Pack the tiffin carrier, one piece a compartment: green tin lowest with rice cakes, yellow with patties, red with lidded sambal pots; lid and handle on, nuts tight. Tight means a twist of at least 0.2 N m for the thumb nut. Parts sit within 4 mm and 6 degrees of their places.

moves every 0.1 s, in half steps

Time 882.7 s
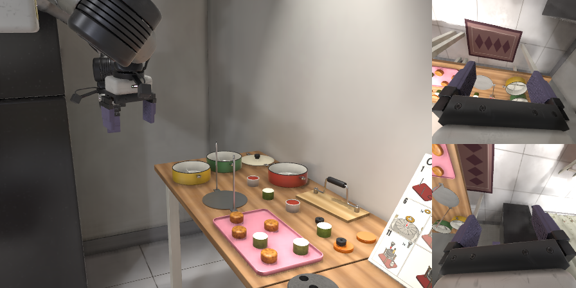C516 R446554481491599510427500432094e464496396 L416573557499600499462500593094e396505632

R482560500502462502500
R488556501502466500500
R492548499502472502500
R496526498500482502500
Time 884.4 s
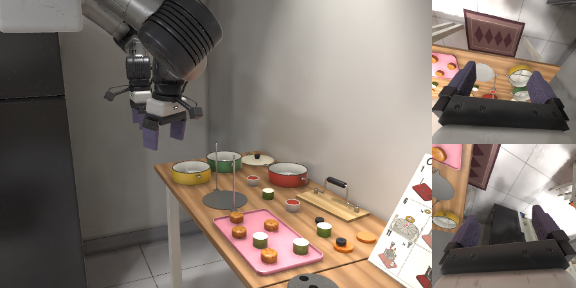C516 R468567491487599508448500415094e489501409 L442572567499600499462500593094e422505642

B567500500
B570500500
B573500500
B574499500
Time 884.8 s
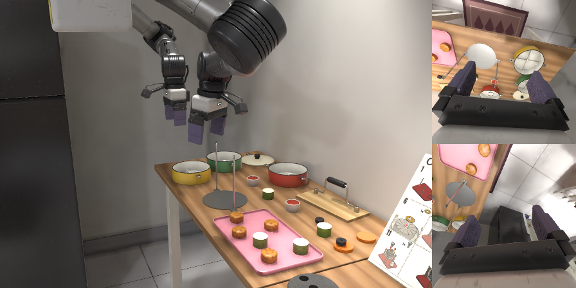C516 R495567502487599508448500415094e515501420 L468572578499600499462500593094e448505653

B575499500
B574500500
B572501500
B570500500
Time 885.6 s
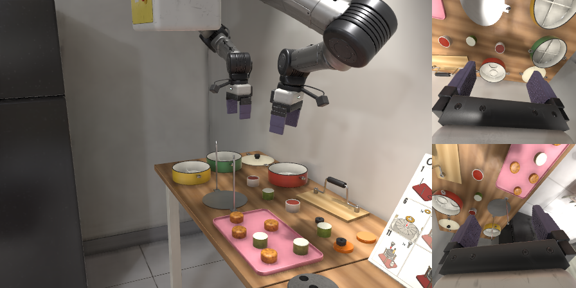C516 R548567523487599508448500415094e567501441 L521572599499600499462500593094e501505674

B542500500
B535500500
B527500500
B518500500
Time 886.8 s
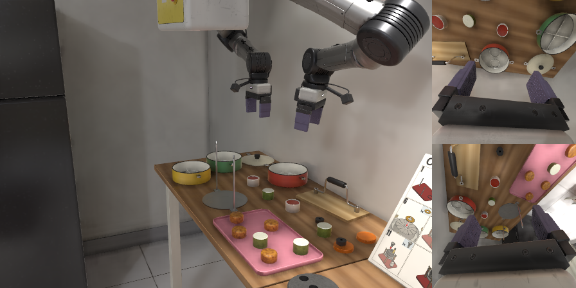C516 R563567529487599508448500415094e583501447 L536573606499600499465501594094e516505681

R486500496 L466536530500532500500
L462540532500536500460
R498500500 L460540532500538500460
L458540533500540500461
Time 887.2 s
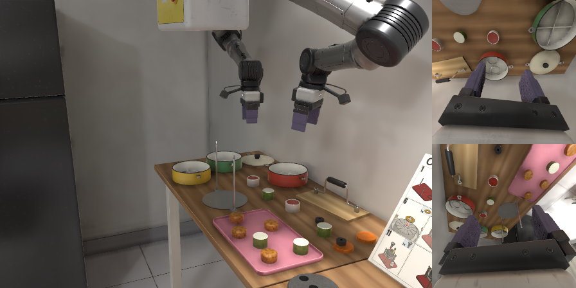C516 R561567529487599508448500415094e583501447 L529581612499600499490501599058e510504685

L458540533500540500500e478490516
L458542533500538500500e483490512
L460540534500538500500e475496511
L460540534500538500500e458504513
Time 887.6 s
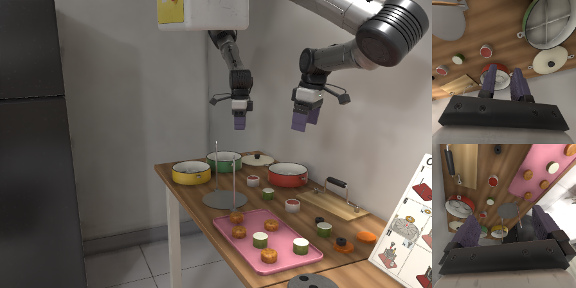C516 R561567529487599508448500415094e583501447 L521590619499600500518500598028e505503688

L458540533500538500500e452510511
R500500500 L460542534500538500500e449512508
L462542534500538500500e453510507
L462542534500538500500e453508505
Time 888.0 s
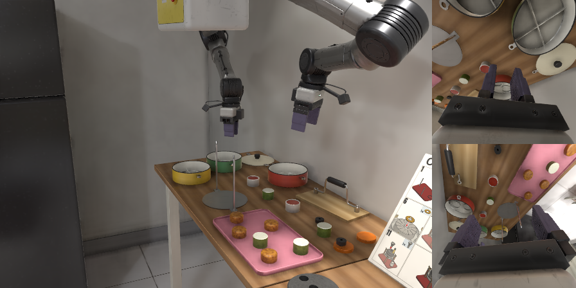C516 R561567529487599508448500415094e583501447 L513598626499600500544501590028e495505690

L460542532500538500500e457508503
L458540531500538500500e457508503
L458540531500538500500e468506502
L460540534500538500500e468504502
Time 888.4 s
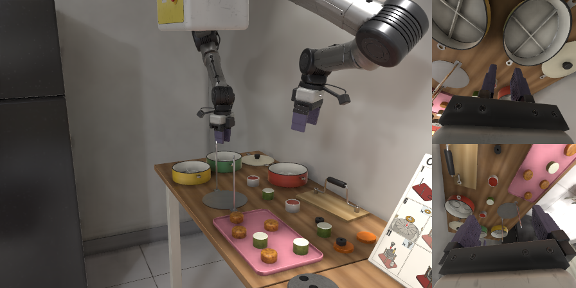C516 R561567529486599508448500415094e583501447 L505607633499600500567501575028e487506691

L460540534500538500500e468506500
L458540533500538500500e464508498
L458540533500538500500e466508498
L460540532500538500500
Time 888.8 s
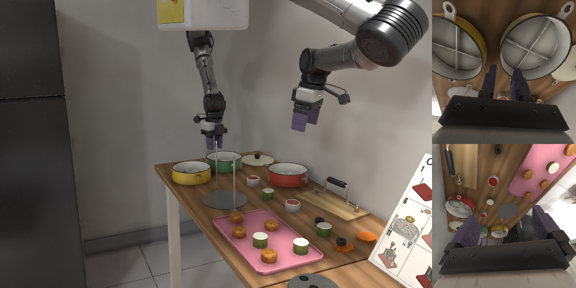C516 R561567529487599508448500415094e583501447 L496615639499600500584501553028e480508691

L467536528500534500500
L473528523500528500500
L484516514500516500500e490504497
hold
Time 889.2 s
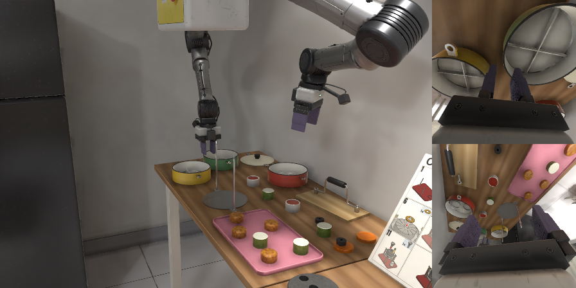C516 R561567529487599508448500415094e583501447 L491621644499600500593501536028e479509690

hold
hold
L492498515
L482498530
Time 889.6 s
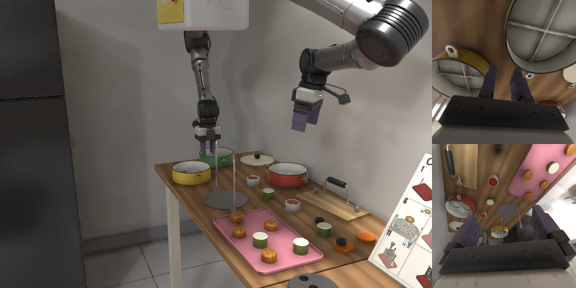C516 R561567529487599508448500415094e583501447 L490621645499600500593501536028e478508691

L472500551
L471500557
L474500551e463478510
L482498536
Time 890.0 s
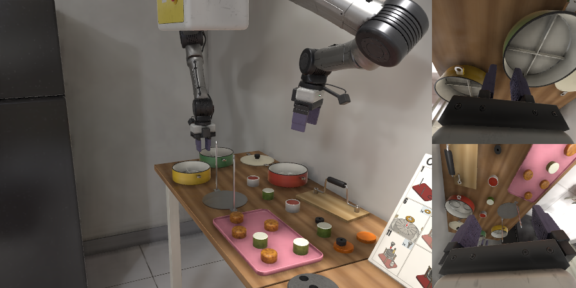C516 R561567529487599508448500415094e583501447 L485621655499600501593501536028e472504693

L490500519
hold
L500500500
hold
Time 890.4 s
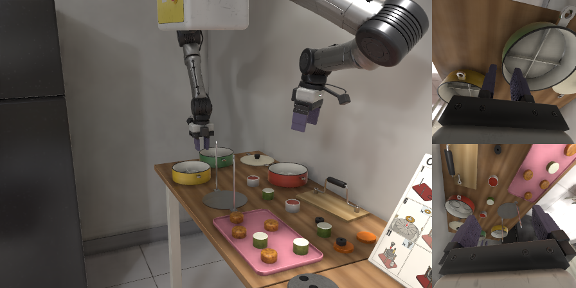C516 R561567529487599508448500415094e583501447 L484621658499600501593501536028e470502694

L498502500
L498516504
L495532507
L493544509
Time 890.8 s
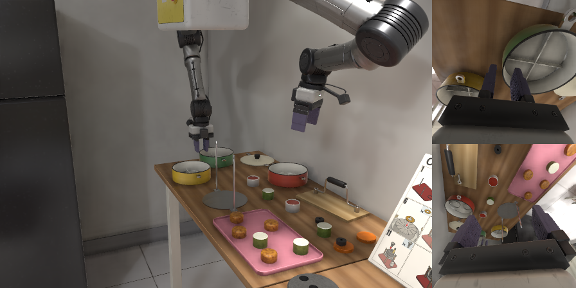C516 R561567529487599508448500415094e583501447 L483624659499600500593501536028e470505692

L493548507
L496542504
L500530500
L500514502
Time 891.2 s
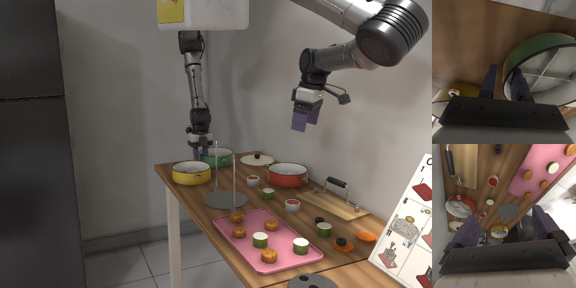C516 R561567529487599508448500415094e583501447 L482633660499600500593501536028e472511689

hold
hold
L500500500502500500472
hold
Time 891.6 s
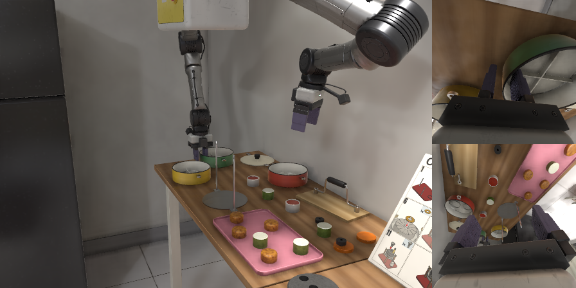C516 R561567529487599508448500415094e583501447 L482633660499600501593501536028e472511689

hold
hold
hold
hold
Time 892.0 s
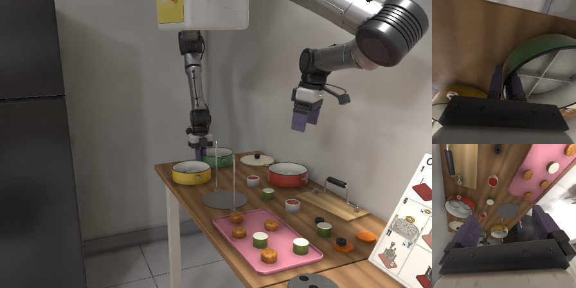C516 R561567529487599508448500415094e583501447 L482633660499600501593501536007e472511688

hold
hold
L500496500
L502478498
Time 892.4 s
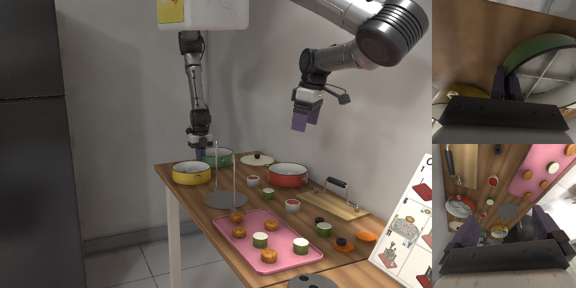C516 R561567529487599508448500415094e583501447 L482633660498600501593501536006e472511689

L504456496
L504436482500504498500
L502430468500508498500
L502440464500508498500
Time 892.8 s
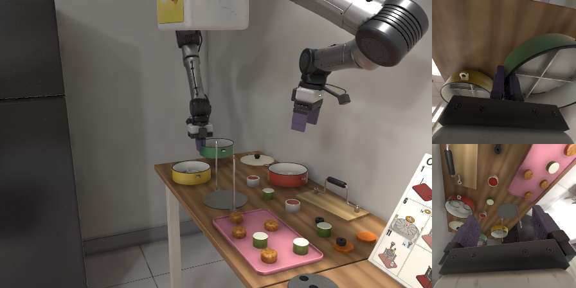C516 R561567529487599508448500415094e583501447 L483620655499600501595500533006e469504693

L503458472500506500500
L502478486
hold
hold
L500500500
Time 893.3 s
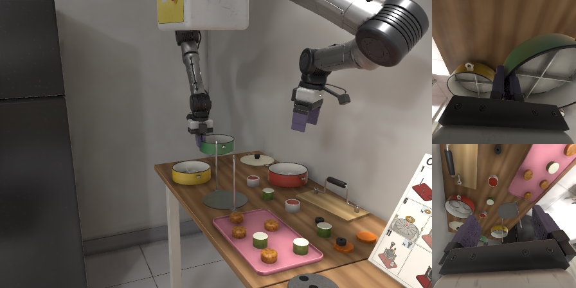C516 R561567529487599508448500415094e583501447 L483616652499600501595501531006e468501694

L502496498
L502474496500500498500e497484508
L501448492
L502420478
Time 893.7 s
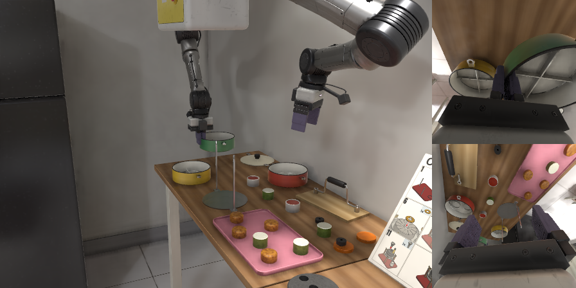C516 R561567529487599508448500415094e583501447 L483611651499600501595500531006e467498696

L505408460
L507416434
L508434416
L509450402e527536489
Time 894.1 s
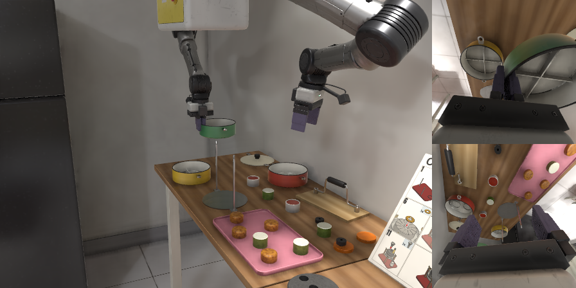C516 R561567529487599508448500415094e583501447 L484594640499600502595500531006e464494697

L508458396
L510464394
L510468394
L512466395
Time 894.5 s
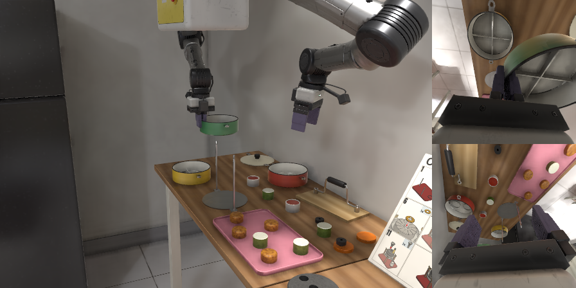C516 R561567529487599508448500415094e583501447 L485587618499600502595500531006e472507692

L512462395e557584444
L510462394e560586432
L508464394
L508464392
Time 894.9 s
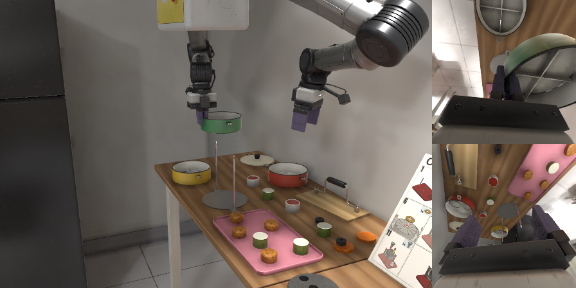C516 R561567529487599508448500415094e583501447 L487579596499600501595500531006e483524678

L508464392
L510468390e545578386
L512478391e542568380
L512506397e531554391
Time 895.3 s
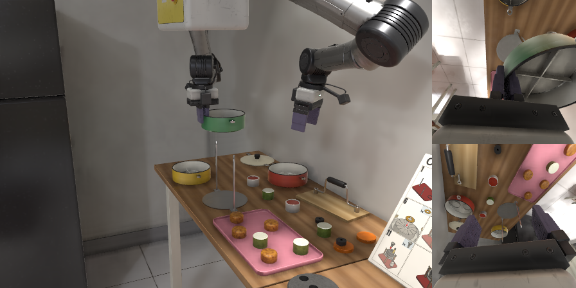C516 R561567529487599508448500415094e583501447 L489573574499600501595500531006e492541655

L508538410
L502572444
L501588474
L500580496
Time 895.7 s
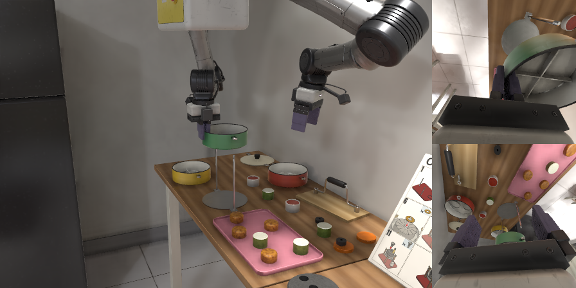C516 R561567529487599508448500415094e583501447 L490585561499600502595501531006e492546642

L500556500
L498528502
hold
hold
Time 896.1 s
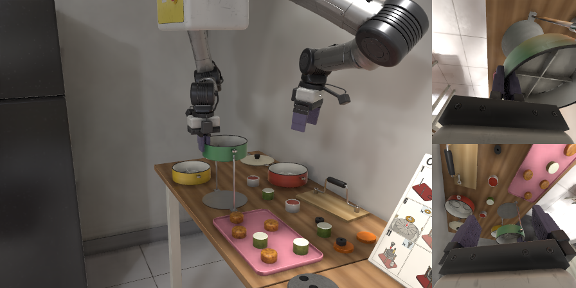C516 R561567529487599508448500415094e583501447 L489593561499600501595501531006e491546642

hold
L500506498
L500512496
L500514496500502498500
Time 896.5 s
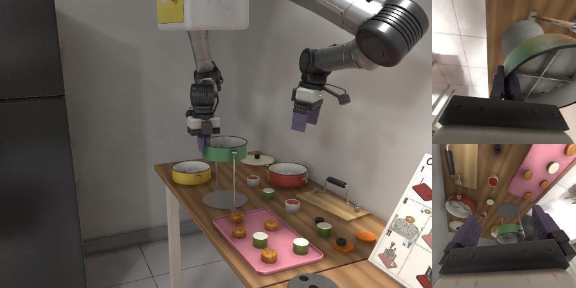C516 R561567529487599508448500415094e583501447 L489594560499600501595501531006e491546642

L500512498
L500512500
L500510500
hold
